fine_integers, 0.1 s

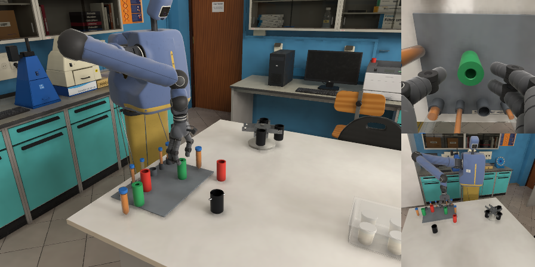R 671 -298 1020, 0 0 -100, 28 -96 0, 66, tips 0 -45 177, 15 43 178, -15 43 178. Base. Camera 1724 -1063 1666, -71 59 -38, 65 76 -2
67063,-29756,101973,31101,4374,-11,6584,0,-4499,17682,1517,4331,17796,-1517,4338,17800,0,0,0

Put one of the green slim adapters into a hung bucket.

67111,-29789,101099,31100,4383,28,5209,0,-3399,17482,1517,3531,17696,-1517,3538,17700,-2,0,-4
